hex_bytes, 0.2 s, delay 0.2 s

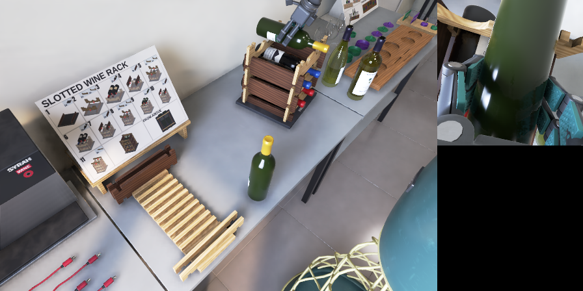R 280 609 1076, -31 92 22, 59 0 81, 73. Base. Camera 1708, 0 77 63, 100 0 0

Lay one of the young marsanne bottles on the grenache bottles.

7E68068368008008006EA800800800
